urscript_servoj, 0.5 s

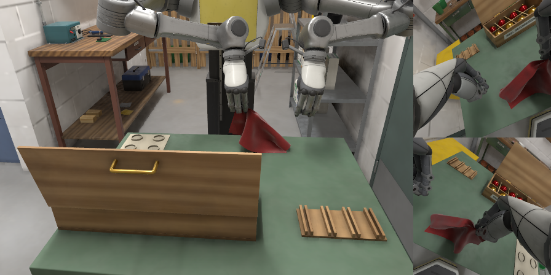R joints 84 31 -92 128 51 -84 122, 482 65 146, -19 8 -98, 98 0 -19, 0, tips 17 41 134, 25 52 135, 6 52 135, -11 51 132. L joints 43 75 -62 144 43 -75 86, 482 241 143, -19 -10 -98, -98 -1 19, 0, tips 19 -53 131, 26 -60 136, 6 -52 132, -11 -63 133. Torso joints 787. Base. Camera 1416 72 539, -88 -12 -47, -11 99 -3
servoj([1.4658, 0.5330, -1.6085, 2.2330, 0.8824, -1.4665, 2.1274]) # right
rq_move(255) # right
set_thumb([0.017, 0.041, 0.134]) # right
set_index([0.025, 0.052, 0.135]) # right
set_middle([0.006, 0.052, 0.135]) # right
set_ring([-0.011, 0.051, 0.132]) # right
servoj([0.7526, 1.3063, -1.0786, 2.5059, 0.7576, -1.3079, 1.4954]) # left
rq_move(255) # left
set_thumb([0.019, -0.053, 0.131]) # left
set_index([0.026, -0.060, 0.136]) # left
set_middle([0.006, -0.052, 0.132]) # left
set_ring([-0.011, -0.063, 0.133]) # left
set_torso([0.787])
set_base([0.000, 0.000, 0.0000])

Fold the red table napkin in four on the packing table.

servoj([1.4675, 0.5340, -1.6068, 2.2341, 0.8848, -1.4671, 2.1270]) # right
set_thumb([0.023, 0.082, 0.111]) # right
set_index([0.017, 0.029, 0.123]) # right
set_middle([0.006, 0.040, 0.128]) # right
set_ring([-0.011, 0.052, 0.132]) # right
servoj([0.5595, 1.2826, -1.0147, 2.5198, 0.5449, -1.2382, 1.5939]) # left
rq_move(70) # left
set_thumb([0.011, -0.006, 0.134]) # left
set_index([0.025, -0.097, 0.135]) # left
set_middle([0.006, -0.097, 0.135]) # left
set_ring([-0.011, -0.097, 0.131]) # left
set_torso([0.786])
set_base([0.000, 0.000, -0.0001])
